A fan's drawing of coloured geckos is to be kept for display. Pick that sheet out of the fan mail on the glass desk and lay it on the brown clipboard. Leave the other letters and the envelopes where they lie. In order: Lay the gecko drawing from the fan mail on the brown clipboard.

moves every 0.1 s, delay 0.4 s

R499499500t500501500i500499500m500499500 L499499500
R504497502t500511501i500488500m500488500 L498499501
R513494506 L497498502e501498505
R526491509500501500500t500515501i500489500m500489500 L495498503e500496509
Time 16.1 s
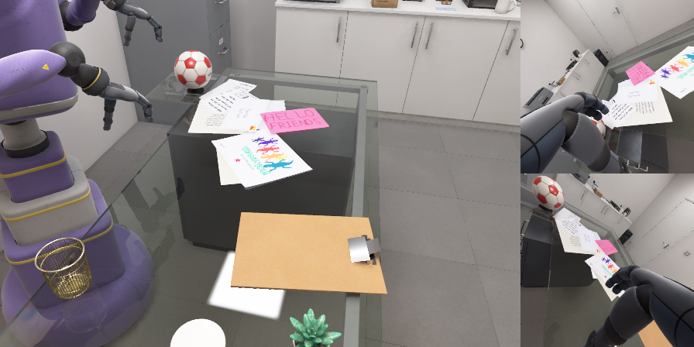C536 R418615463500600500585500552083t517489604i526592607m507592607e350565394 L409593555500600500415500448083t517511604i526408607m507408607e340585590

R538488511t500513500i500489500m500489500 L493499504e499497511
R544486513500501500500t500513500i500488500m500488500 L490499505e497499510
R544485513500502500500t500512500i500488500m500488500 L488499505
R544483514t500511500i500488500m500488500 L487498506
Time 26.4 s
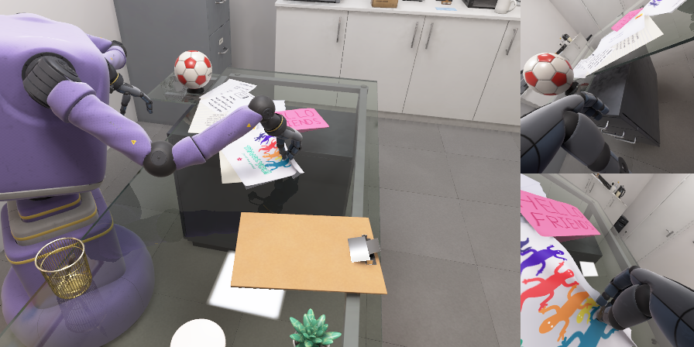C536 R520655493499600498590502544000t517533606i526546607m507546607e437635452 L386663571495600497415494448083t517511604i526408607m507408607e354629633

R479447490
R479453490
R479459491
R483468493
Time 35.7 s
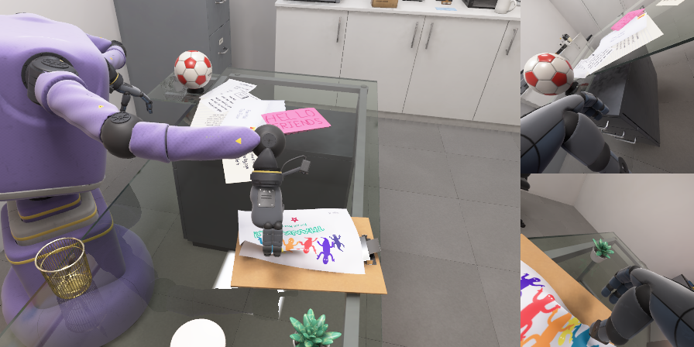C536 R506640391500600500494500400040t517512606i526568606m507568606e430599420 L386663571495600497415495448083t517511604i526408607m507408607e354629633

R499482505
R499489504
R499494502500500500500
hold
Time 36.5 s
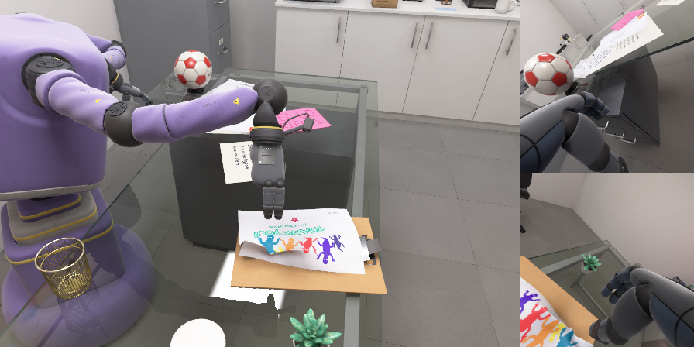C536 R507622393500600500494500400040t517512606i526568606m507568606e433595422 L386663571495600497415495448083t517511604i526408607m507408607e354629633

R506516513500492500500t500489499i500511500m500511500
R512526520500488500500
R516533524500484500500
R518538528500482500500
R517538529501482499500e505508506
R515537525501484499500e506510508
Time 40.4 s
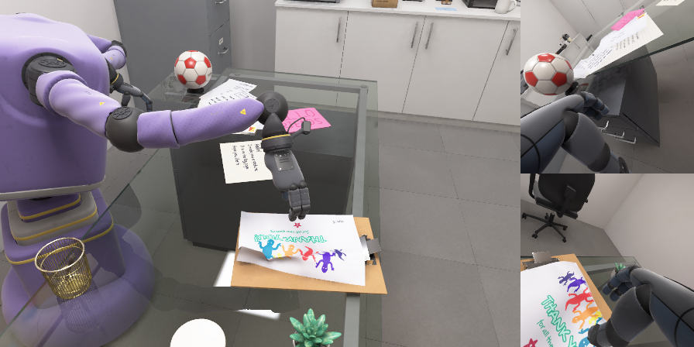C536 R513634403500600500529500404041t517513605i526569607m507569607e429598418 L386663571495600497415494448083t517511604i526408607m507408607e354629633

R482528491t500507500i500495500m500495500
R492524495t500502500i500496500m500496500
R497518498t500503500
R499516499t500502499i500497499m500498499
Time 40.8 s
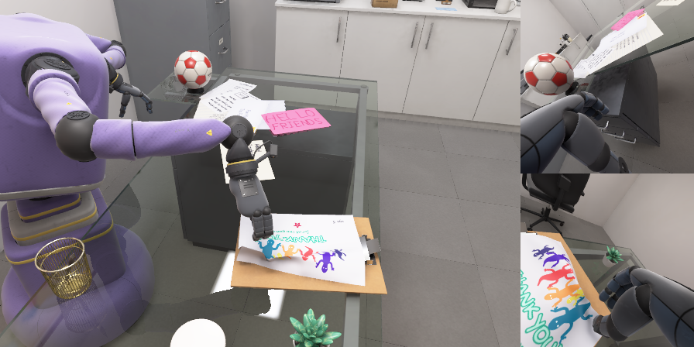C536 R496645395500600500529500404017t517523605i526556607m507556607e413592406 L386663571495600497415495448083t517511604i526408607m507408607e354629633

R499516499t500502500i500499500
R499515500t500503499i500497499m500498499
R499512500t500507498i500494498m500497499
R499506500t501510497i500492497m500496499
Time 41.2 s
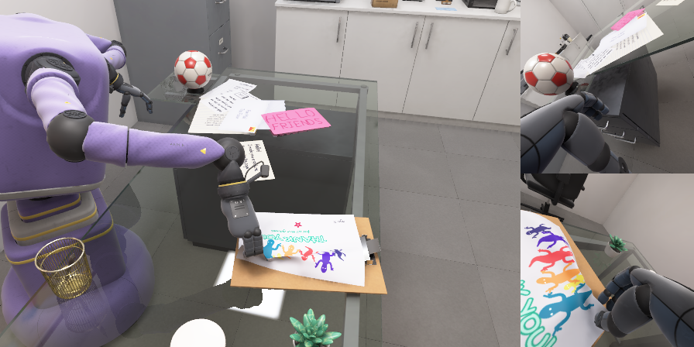C536 R494655394500600500528500404009t517527605i526552606m507552606e413592406 L386663571495600497415495448083t517511604i526408607m507408607e354629633

R499500500t500507498i500494498
R499492500t500503499i500497499
R499484501t500501500i500498500m500500501
R499473501t500499500i500499500m500501501
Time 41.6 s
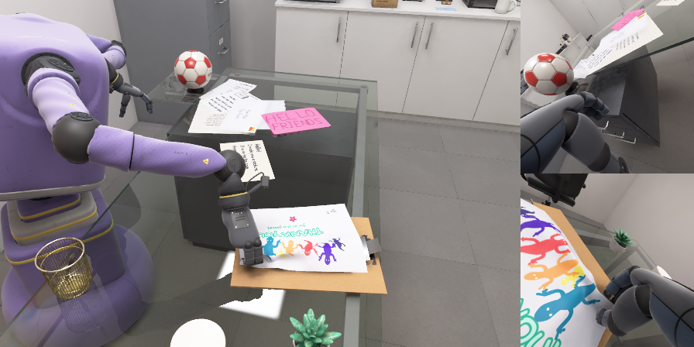C536 R494661393500600500529500404000t517533604i526548605m507548605e414593407 L386663571495600497415495448083t517511604i526408607m507408607e354629633

R499468500t500499501e496499497
R498478500t500498501i500500501
hold
R499498500
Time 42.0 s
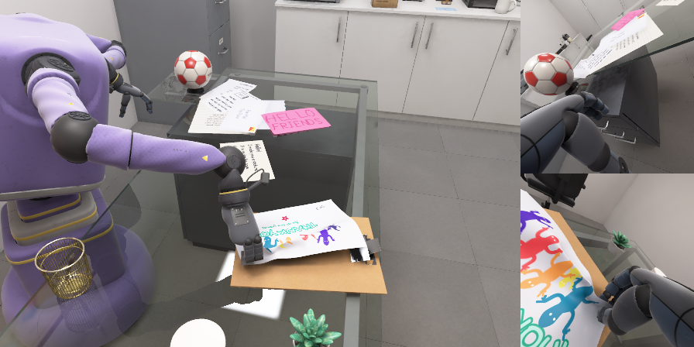C536 R495655394500600500529500404000t517533604i526548606m507548606e413592406 L386663571495600497415495448083t517511604i526408607m507408607e354629633

hold
hold
Rt500499500
R499498501
R500498501
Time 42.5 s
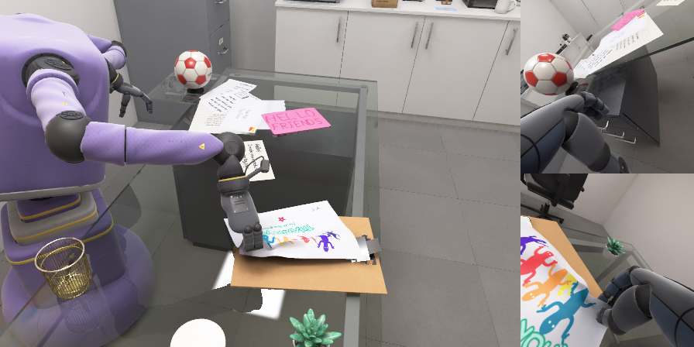C536 R494650393500600500529500404002t517531605i526548606m507548606e412592405 L386663571495600497415495448083t517511604i526408607m507408607e354630633

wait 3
R498491500t500497501i500503501m500503501
R498482500t500487502i500514502m500514502
R498471500t500476501i500524501m500524501
R499463500t500476500i500524500m500525500
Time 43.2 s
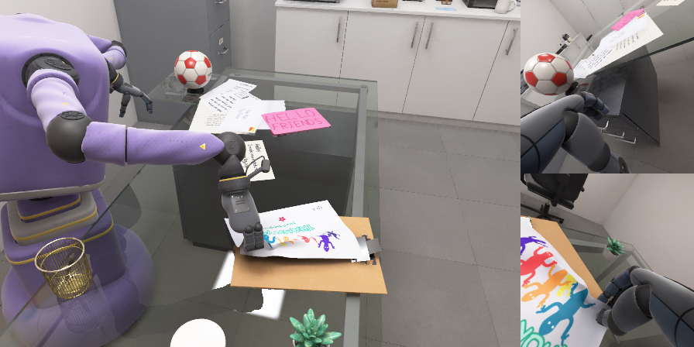C536 R495650394500600500529500404003t517530605i526548606m507548606e412592405 L386663571495600497415495448083t517511604i526408607m507408607e354630633

R499461500t500483499i500518498m500518498
R499463500
R500471501
R499480501i500501500m500501500
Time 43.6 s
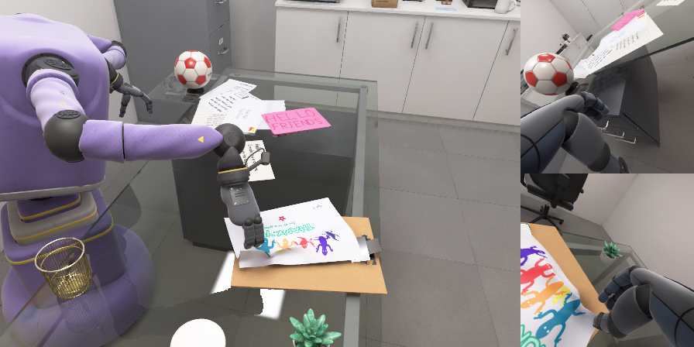C536 R495641394500600500529500404036t517514607i526566608m507566608e411591405 L386663571495600497415495448083t517511604i526408607m507408607e354630633

R499489501
hold
hold
hold
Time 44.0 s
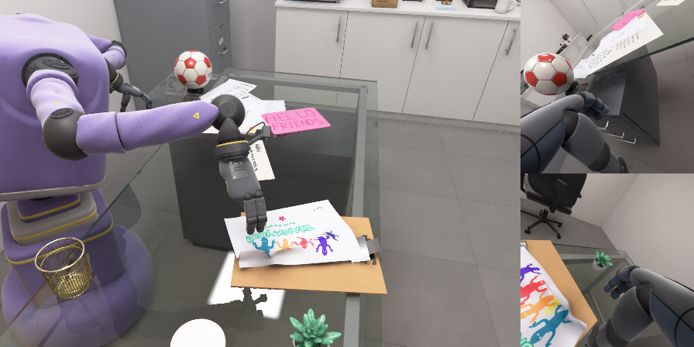C536 R495627394500600500529500404061t517502606i526579606m507579606e412591405 L386663571495600497415495448083t517511604i526408607m507408607e354630633

R504505506500497500500
R511513513500494500500
R519521520500491500500
R524526525500489500500
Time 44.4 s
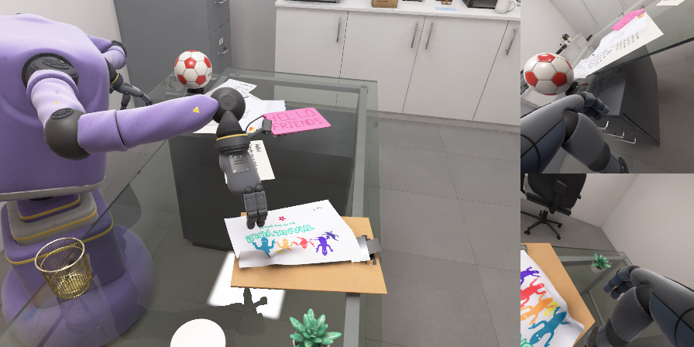C536 R495626394500600500529500404062t517502606i526579607m507579607e412591405 L386663571495600497415495448083t517511604i526408607m507408607e354630633

R527530528500487500500
R527532528500487499500
R524536525500488499500
R520538521500491500500e519512518
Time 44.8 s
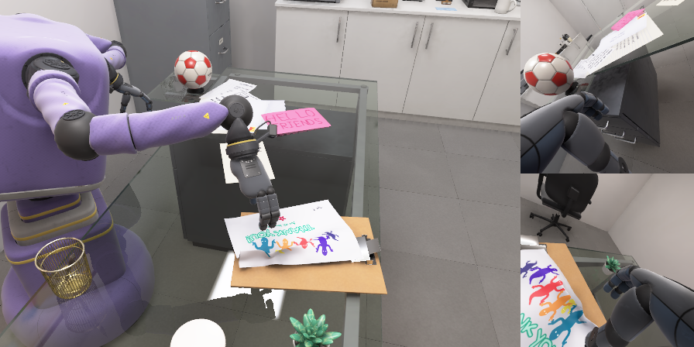C536 R503635402499600500541500409062t517502606i526579607m507579607e418594409 L386663571495600497415495448083t517511604i526408607m507408607e354630633

R511533513500495500500e514510514
R504525506
R500520500
R500513500
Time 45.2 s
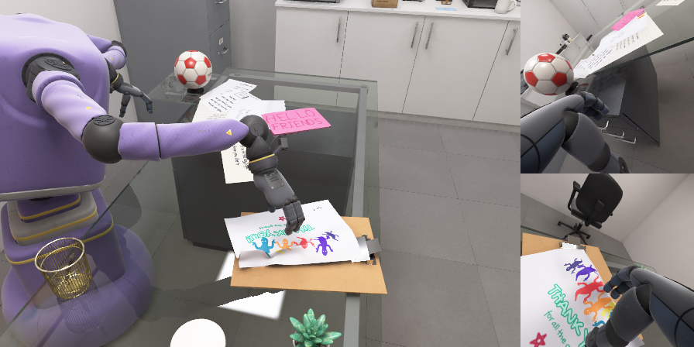C536 R514652412499600500556501417062t517502606i526579607m507579607e426600416 L386663571495600497415495448083t517511604i526408607m507408607e354630633

R499506501
R498503501
R500503498501503500500
R501503495501507500500
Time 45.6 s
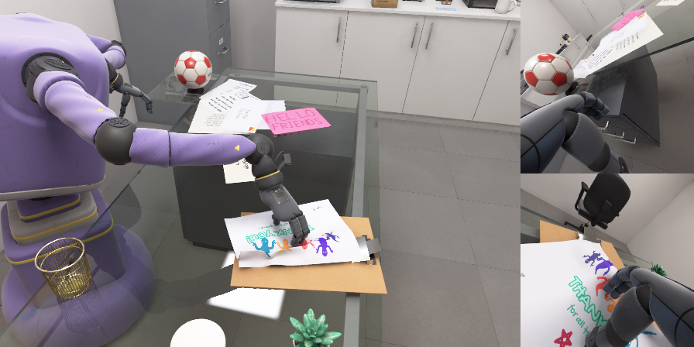C536 R516661414500600500557500418062t517501606i526579606m507579606e428602418 L386663571495600497415495448083t517511604i526408607m507408607e354629633

R502503493500509501500
R502503492500510501500
R501502492501510501500
R501502492501510501500
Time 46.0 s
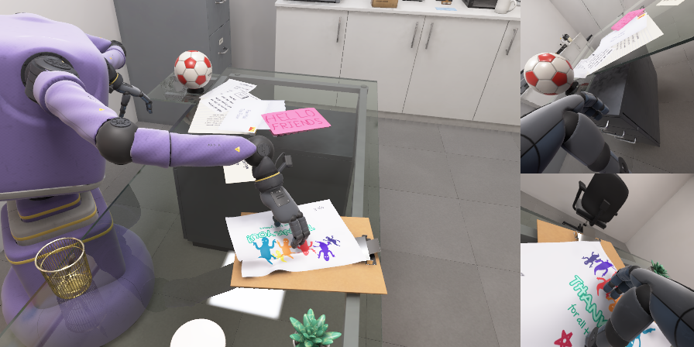C536 R517661413501600500553500415062t517501606i526578606m507578606e429603419 L386663571495600497415495448083t517511604i526408607m507408607e354629633

R501502492500510501500
R501502493500510501500
R501502493501509500500i500502501m500502501
R500502493501508500500
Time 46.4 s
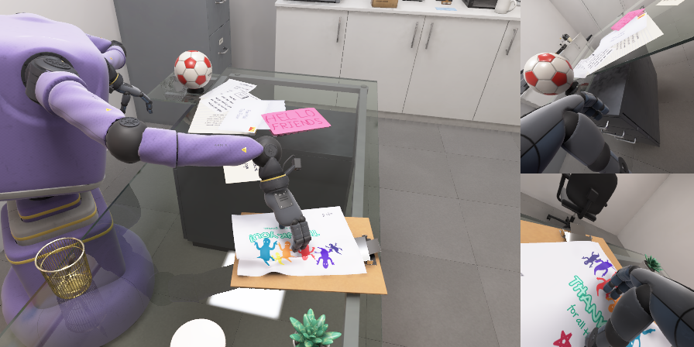C536 R518661410500600500540500408061t517501606i526578606m507578606e432605423 L386663571495600497415495448083t517511604i526408607m507408607e354629633

R499502495501505501500i500503500m500503500
R498501497
R498495499
R498485500
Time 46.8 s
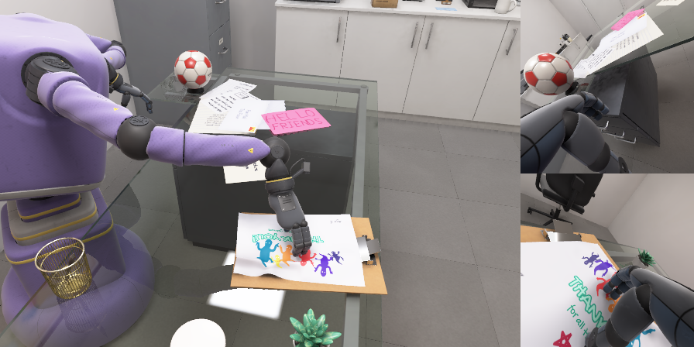C536 R519661407500600500528500404061t517501606i526578607m507578607e436606428 L386663571495600497415495448083t517511604i526408607m507408607e354629633

R498470500i500500501
R497460500i500499500m500499500
R497455500
R498454500
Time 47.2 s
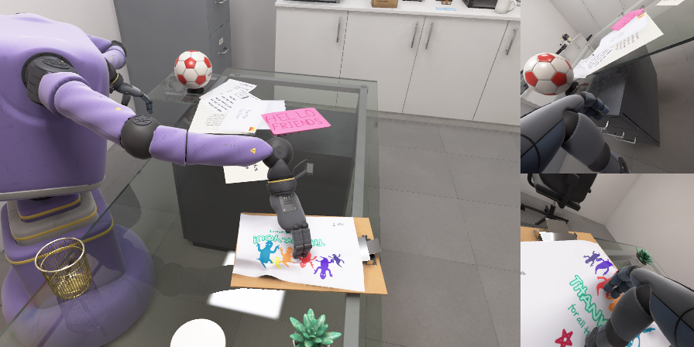C536 R520659406499600500526500404063t517501606i526580606m507580606e436605428 L386663571495600497415494448083t517511604i526408607m507408607e354630633

R498456500i500499500m500499500
R498462500
R499471501
R499480501
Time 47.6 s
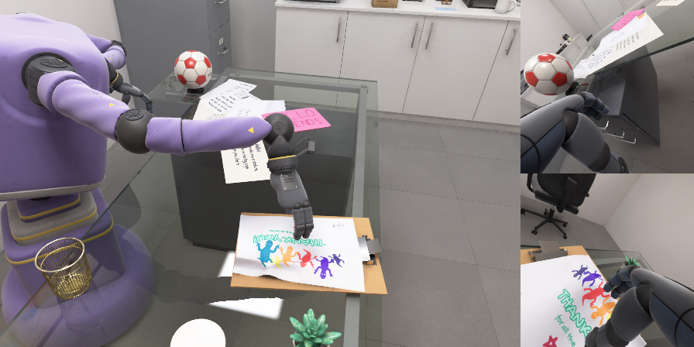C536 R519641406500600501526501404062t517501606i526579606m507579606e436600426 L386663571495600497415495448083t517511604i526408607m507408607e354629633

hold
R498496500
hold
hold
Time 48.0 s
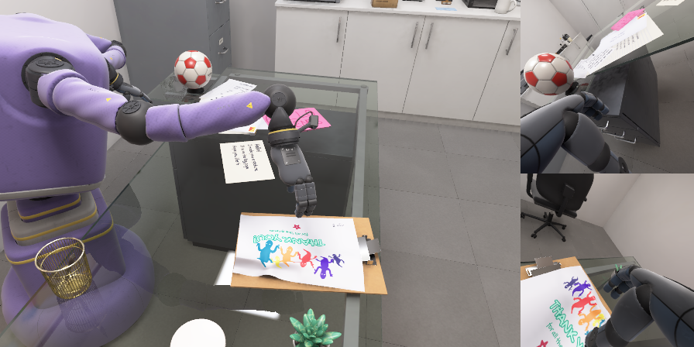C536 R519628406499600501526501404062t517501606i526579607m507579607e437596428 L386663571495600497415495448083t517511604i526408607m507408607e354629633

hold
hold
hold
hold
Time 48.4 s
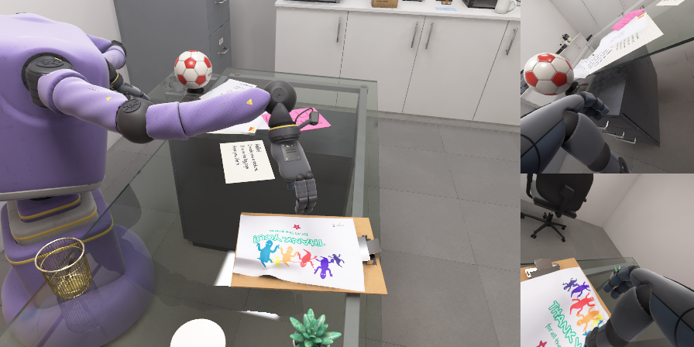C536 R519628406499600501526501404062t517501606i526579607m507579607e437596428 L386663571495600497415495448083t517511604i526408607m507408607e354629633

hold
hold
hold
hold
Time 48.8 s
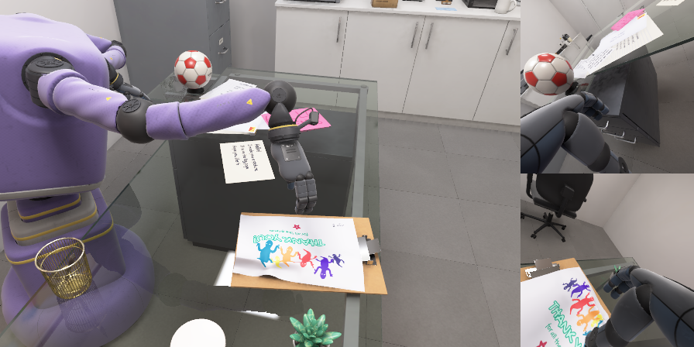C536 R519628406499600501526501404062t517501606i526579607m507579607e437596428 L386663571495600497415495448083t517511604i526408607m507408607e354629633

done
